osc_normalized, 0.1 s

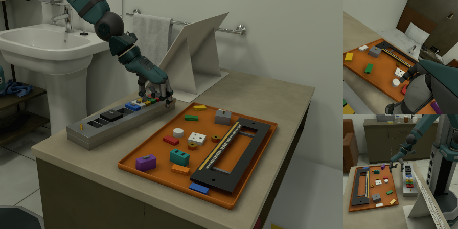R 259 -563 94, 22 0 -98, 2 -100 0, 40, tips 15 9 124, 15 84 126, 7 44 75. Base. Camera -516 -1007 475, 81 41 -43, 47 -88 6

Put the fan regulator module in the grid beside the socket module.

[0.062, -0.080, -0.001, 0.003, 0.020, 0.037, 0.17, 0.000, 0.000, 0.000, 0.000, 0.000, 0.000, 0.000, 0.000, 0.000, 0.000, 0.000, 0.000]
